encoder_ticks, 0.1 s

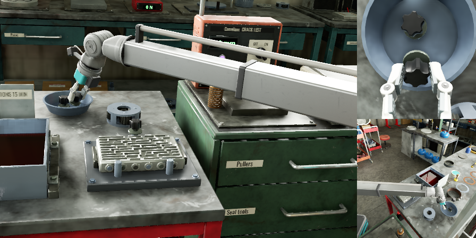R joints 88 314 311 0 -64 -169, 83 -1189 40, 1 -43 -90, -99 14 -8, 29. Torso joints 616. Camera 1067 -254 549, -79 -47 -39, -53 84 8
3054,314,311,2047,1316,125,29,616

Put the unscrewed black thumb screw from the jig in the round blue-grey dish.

3054,313,310,2047,1324,125,20,593
